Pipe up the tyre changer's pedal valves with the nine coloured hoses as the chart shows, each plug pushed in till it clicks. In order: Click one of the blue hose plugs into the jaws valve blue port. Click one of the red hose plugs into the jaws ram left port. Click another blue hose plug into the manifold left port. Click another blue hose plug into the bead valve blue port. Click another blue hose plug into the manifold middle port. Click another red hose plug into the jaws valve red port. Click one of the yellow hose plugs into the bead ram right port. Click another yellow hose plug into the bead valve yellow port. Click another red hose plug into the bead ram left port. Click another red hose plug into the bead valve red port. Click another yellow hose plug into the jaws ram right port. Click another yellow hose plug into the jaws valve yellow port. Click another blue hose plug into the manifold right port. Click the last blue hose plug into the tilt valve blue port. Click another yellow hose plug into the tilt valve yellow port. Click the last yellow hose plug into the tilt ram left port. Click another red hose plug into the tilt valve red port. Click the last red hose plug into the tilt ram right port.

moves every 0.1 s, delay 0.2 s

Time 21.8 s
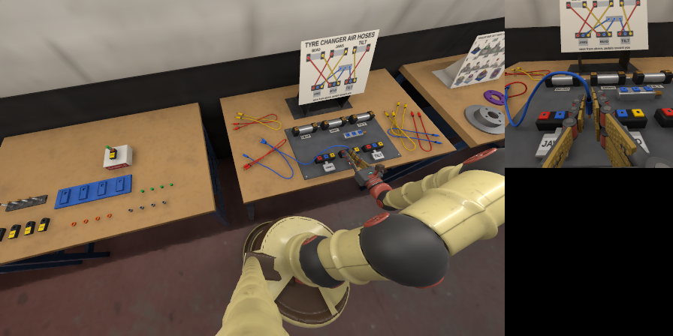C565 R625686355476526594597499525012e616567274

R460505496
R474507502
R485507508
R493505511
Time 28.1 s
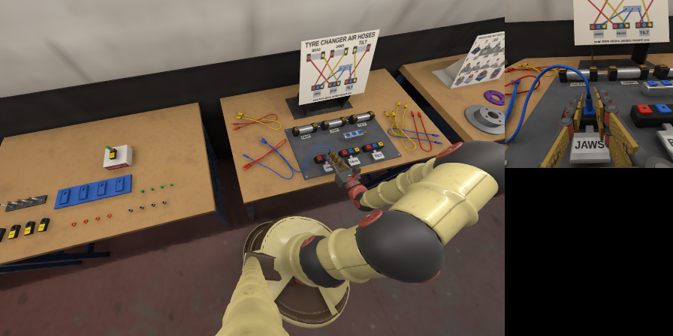C565 R607694356476526594597499525021e612573281

R488443480503497488500
R480439483505490479500
R474439488507484472500
R470445494507479466500
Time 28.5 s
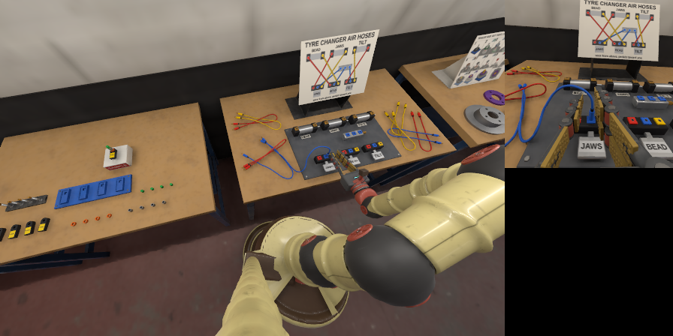C565 R605675346480526594596487524021e603558271

R467453498507476465500
R465464500507474465500
R464472501508473466500
R463482502507472468500
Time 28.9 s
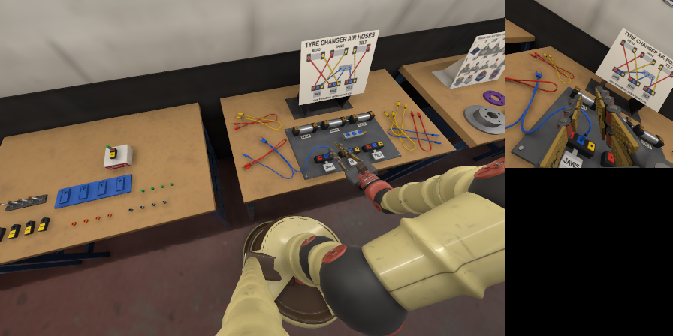C565 R593655345466530589570445545025e582541258

R462489502507471470500
R461495502507469471500
R461498501508468472500
R461499501509468473500
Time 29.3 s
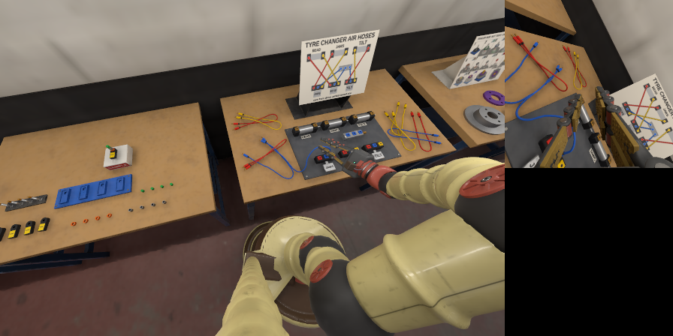C565 R579649346450541576520419556025e570536253

R461499501510468474500
R461498501511467474500
R461498501511467475500
R462498501512466477500
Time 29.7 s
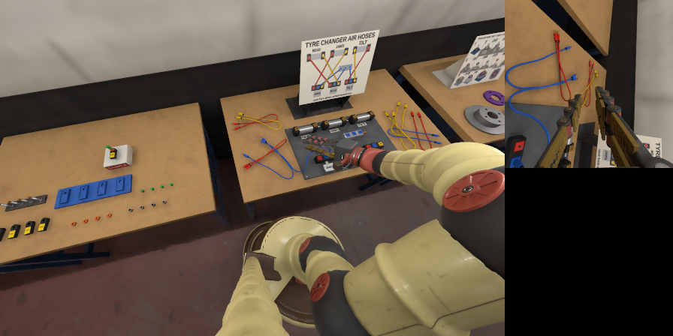C565 R565650346439552560472415545025e564535251

R463499501513466478500
R464499502514465479500
R463499501514465479500
R464499501515464480500
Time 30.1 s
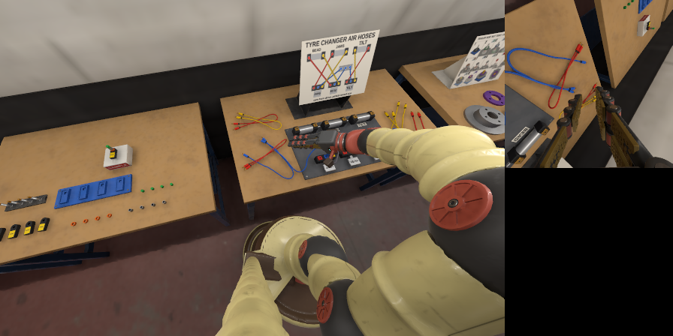C565 R550650347436565540432427509025e560534250

R465498501515464481500
R465499501515464483500
R466500501516463484500
R467505501515462484500
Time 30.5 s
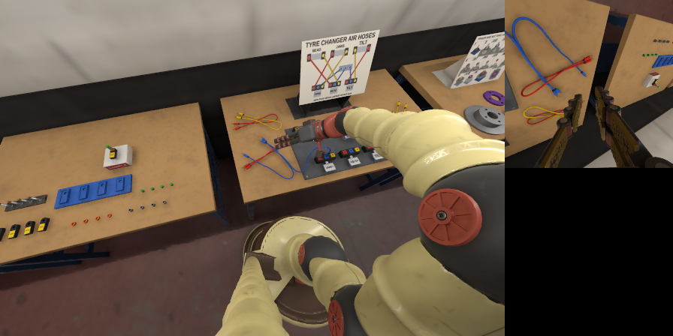C565 R535650348441577523422452459025e557534250

R468510501514462485500
R469517501513462486500
R470523501512462486500
R472529501510461486500
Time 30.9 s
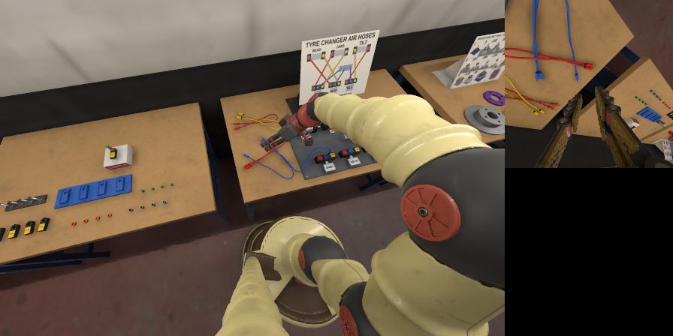C565 R520653349453588509454484413025e554534254

R473534501509461487500
R476540500508461488500
R479543500507463489500
R484541499505468491500
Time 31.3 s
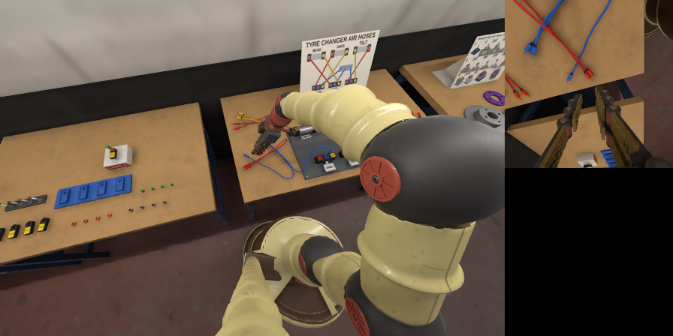C565 R509666350469595499505501400025e549538266

R489539499502475493500
R495534498500484496500
R499527499499491497500
R501514499499497499500
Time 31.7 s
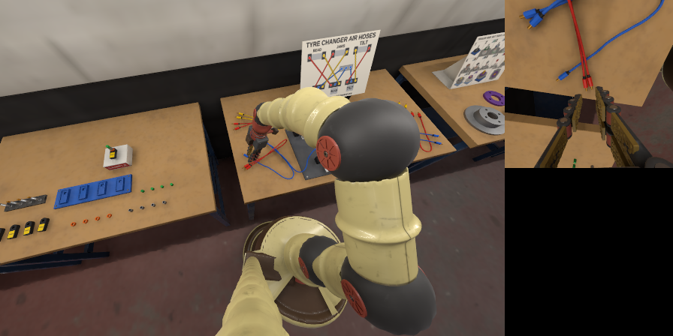C565 R503684349482598493546502411025e542545278

R501504498
hold
hold
hold
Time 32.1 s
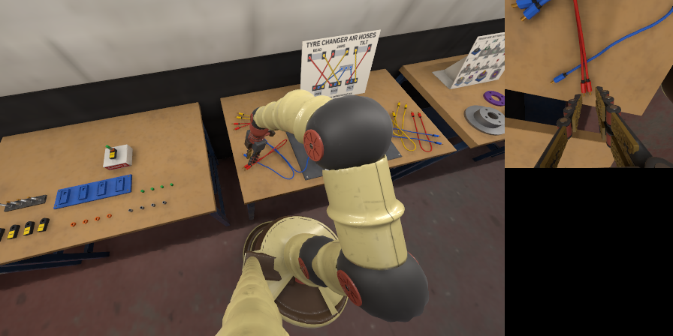C565 R503689349484598491551500414025e539549284

hold
R501499500
R502499500
R503498499
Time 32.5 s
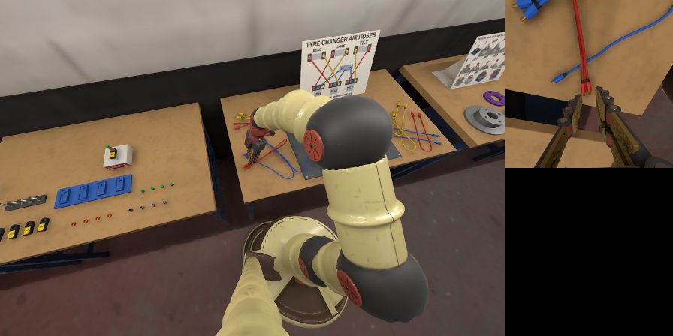C565 R502689349484598491550500414025e539549284

hold
hold
hold
R495511491502497497511
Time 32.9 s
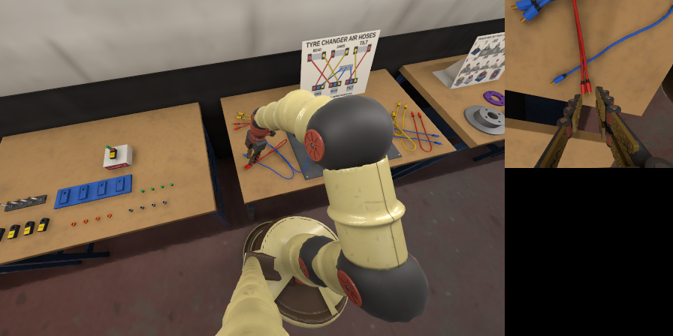C565 R503689349484598491550500414025e539549284

R489524482504494494500
R485532476505492492500
R485529478505492493500
R492525485504495495500
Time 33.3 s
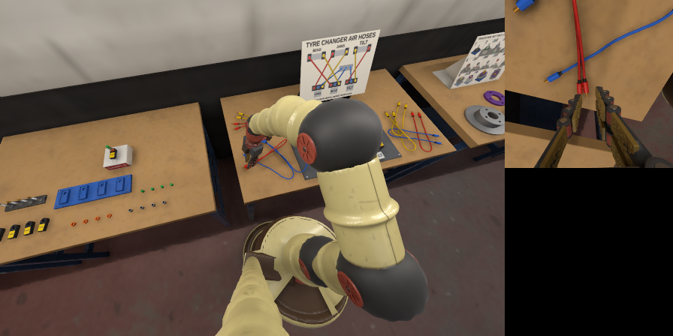C565 R500696345490599493555500416025e536550284

R498520493
R501515498
R501510500
R501505500
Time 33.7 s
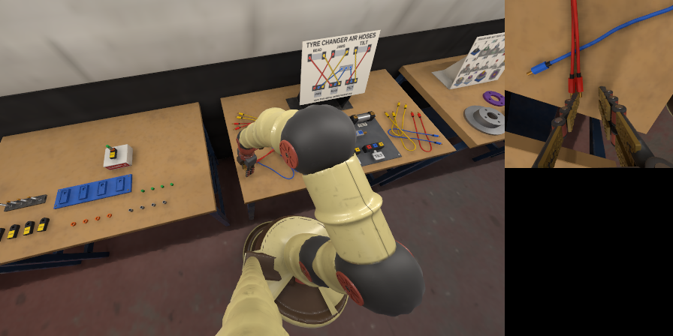C565 R498706341497600497560500420036e531554285

R501504499
R499503501
R497503504
R495502506
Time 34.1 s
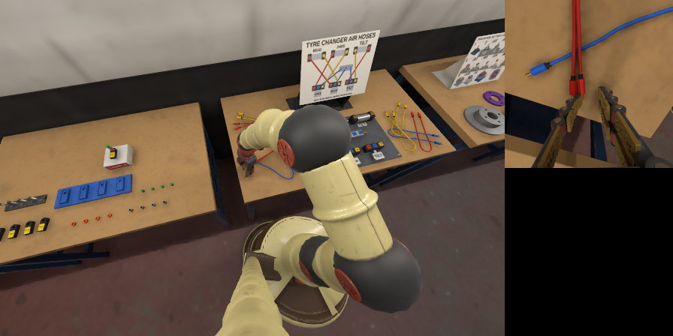C565 R497708342496600498560501420035e530555287

R494500508
R495498507
R497496505
R499489501
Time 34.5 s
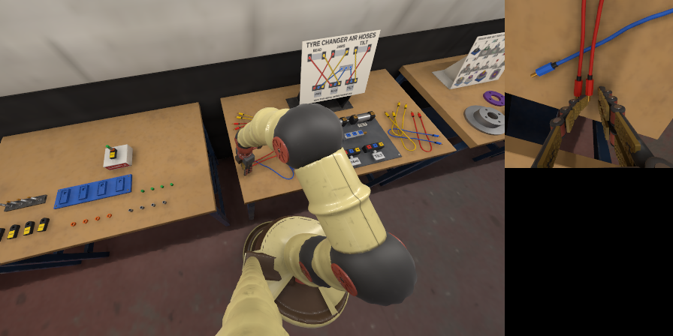C565 R495709345496600497559500420034e528557289

R501481500500500501489
R510476504498500503500
R519475508496500505500
R525476512495500506500
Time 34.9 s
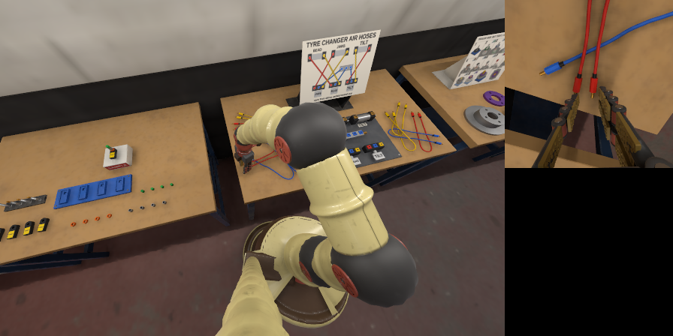C565 R494705346495600497560500420036e529556288

R524477511495500506500
R515485507497500504500
hold
R500498498
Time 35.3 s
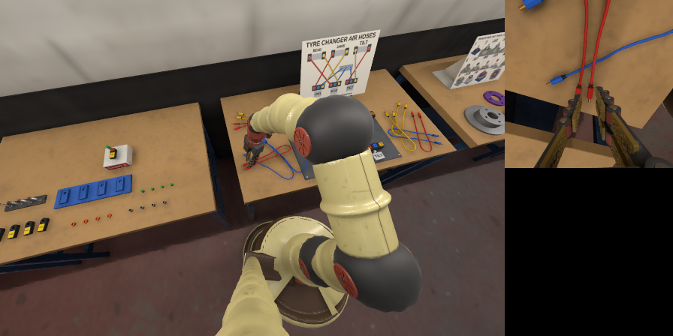C565 R503696350487599490559500419025e536552288

hold
R501498499
hold
hold
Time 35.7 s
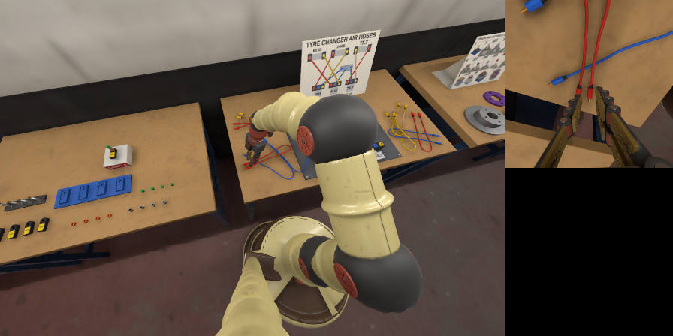C565 R503695350487599490559500420025e538552288

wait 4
R501498498
hold
hold
hold
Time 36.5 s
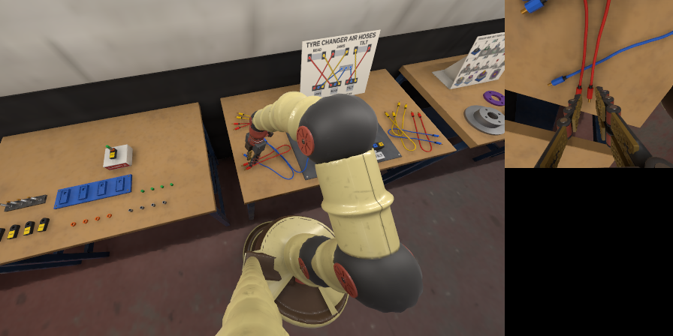C565 R503695350487599490559500420025e537552288

R502514496500506500495
R502528493501512499500
R502531492500510499500
R500521496501505500505
R500514498
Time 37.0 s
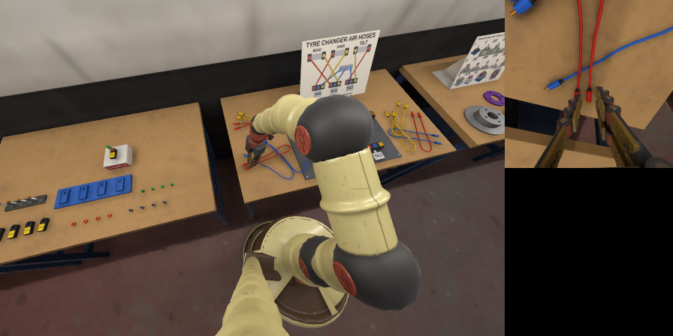C565 R503699350487599491555500417025e537554290

R501511498
R501505498
hold
hold
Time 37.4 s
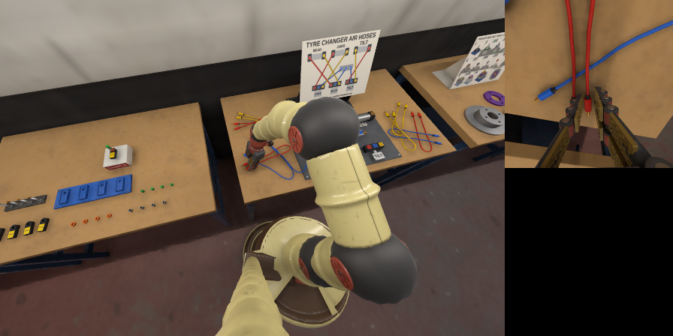C565 R504708348486599493549500413020e535557292

hold
hold
R501499499
R501500499
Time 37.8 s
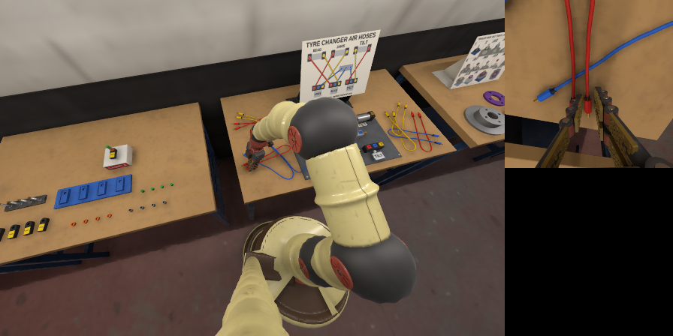C565 R503709348487599493549500413020e535557293

R501501499
R501502499
hold
hold
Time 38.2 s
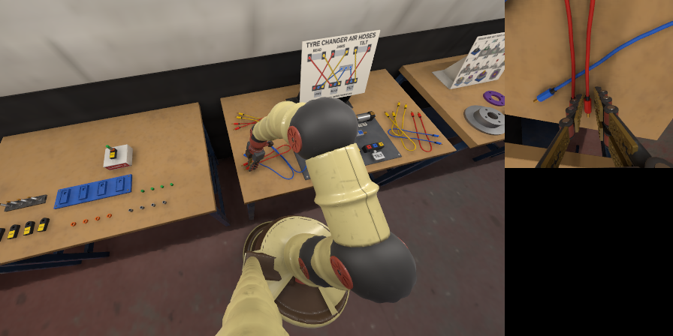C565 R504709349487599493549500413020e535558293

R500501498
R499500498500500500480
hold
hold
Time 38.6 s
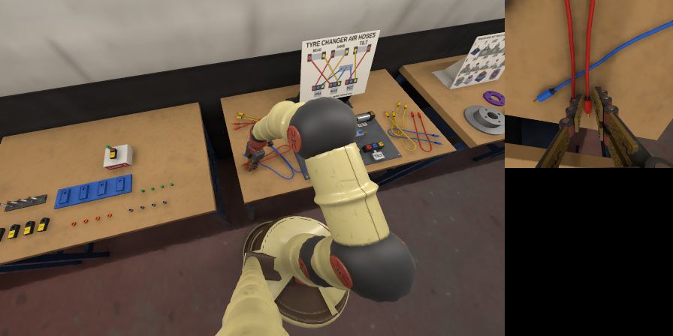C565 R503709349487599493549500413020e535558293

hold
hold
hold
hold
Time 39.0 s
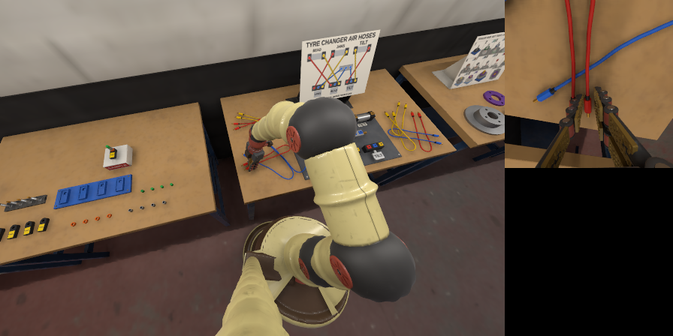C565 R503709348487599492549500413017e535558293

hold
hold
R500496499
R500492499
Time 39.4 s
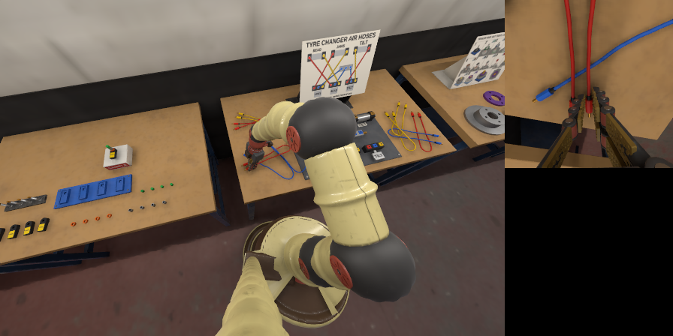C565 R503709348487599492549500413012e535558293

R501484499
R502477499
R502469500
R503466500
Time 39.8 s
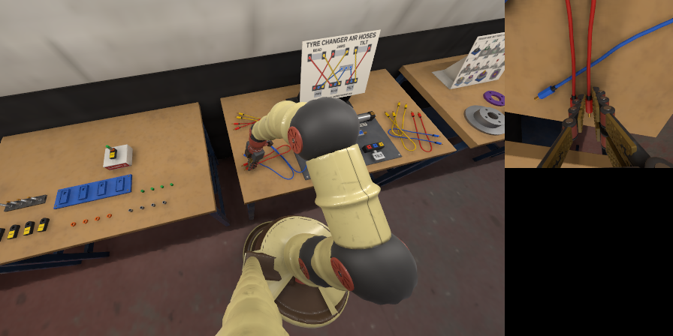C565 R503707348487599493549500413012e535556291

R503465501
R504469500
R502480500
R501491500
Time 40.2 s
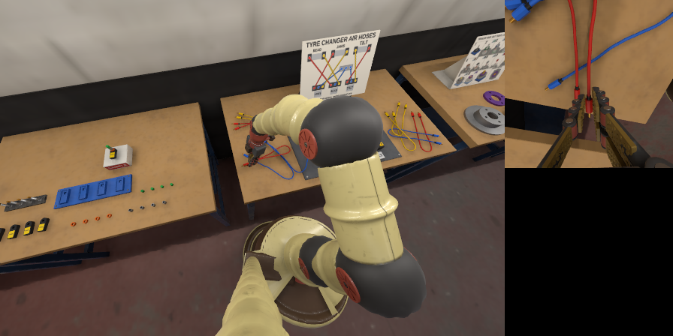C565 R504694349487599493549500413012e538550285

hold
hold
hold
hold
